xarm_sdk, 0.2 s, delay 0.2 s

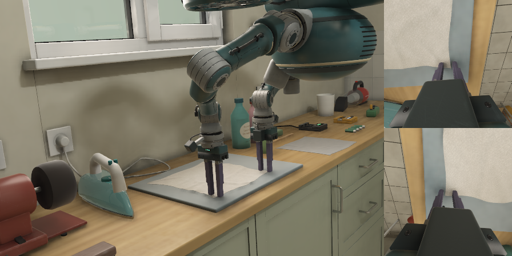R 194 23 28, 0 0 -100, 100 2 0, 22. L 190 287 29, 0 0 -100, -100 -2 0, 22. Camera -542 1127 433, 68 -71 -19, -73 -68 -8
right.set_servo_cartesian([193.6, 23.3, 28.4, 179.9, -0.3, 91.1])
right.set_gripper_position(239)
left.set_servo_cartesian([189.6, 287.3, 28.8, 179.7, 0.0, -89.0])
left.set_gripper_position(235)

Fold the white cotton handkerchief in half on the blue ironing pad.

right.set_servo_cartesian([193.4, 23.5, 21.8, 179.9, -0.2, 91.1])
left.set_servo_cartesian([189.8, 286.8, 22.2, 179.8, 0.0, -89.0])
